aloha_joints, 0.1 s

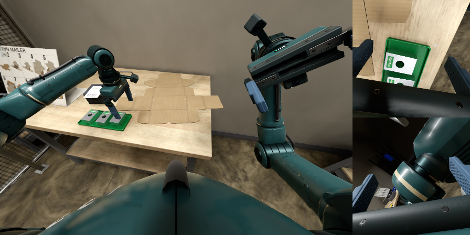R joints 46 15 -11 109 -11 105 18, 237 -172 394, -95 29 12, 14 75 -65, 110. L joints 74 43 -66 91 81 -102 125, 502 232 118, -1 -3 -100, -98 17 0, 110. Torso joints 341. Base. Head 0 47. Camera 109 0 469, 68 0 -73, 0 -100 0
[1.298, 0.758, -1.148, 1.596, 1.406, -1.788, 2.176, 1.00, 0.800, 0.263, -0.191, 1.899, -0.194, 1.828, 0.306, 1.00, 0.341, 0.000, 0.000, 0.000, -0.001, 0.819]

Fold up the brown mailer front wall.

[1.297, 0.759, -1.148, 1.597, 1.406, -1.787, 2.175, 1.00, 0.830, 0.278, -0.268, 1.836, -0.480, 1.849, 0.035, 1.00, 0.342, 0.000, 0.000, 0.000, 0.000, 0.816]
